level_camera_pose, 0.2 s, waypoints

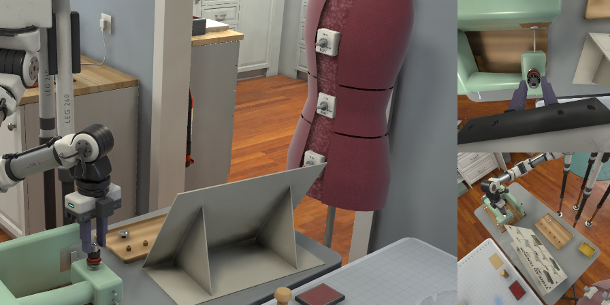R -231 732 1291, 1 100 0, 64 0 77, 28. Base. Camera 901, 3 37 93, 100 -7 0
R442683573501600500564500577028 B500500500

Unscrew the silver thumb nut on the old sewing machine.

R442683573501600500564500577025
